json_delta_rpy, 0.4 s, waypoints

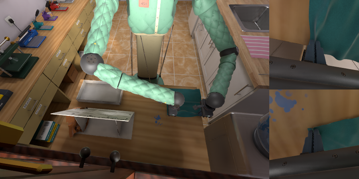R 679 187 17, 0 0 -100, -100 0 0, 2. L 667 399 16, 0 0 -100, -100 0 0, 2. Base. Camera 1025 19 868, -52 -10 -85, -11 99 -5

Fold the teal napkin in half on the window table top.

{"right": {"position": {"x": -24.0, "y": -0.1, "z": 33.8}, "rotation": {"roll": 0.1, "pitch": -1.2, "yaw": 0.0}, "grip": 0.01}, "left": {"position": {"x": -26.0, "y": 0.2, "z": 32.3}, "rotation": {"roll": 0.0, "pitch": -1.2, "yaw": 0.0}, "grip": 0.01}, "base": {"forward": 0.1, "left": 0.0, "turn_left": 0.0}}
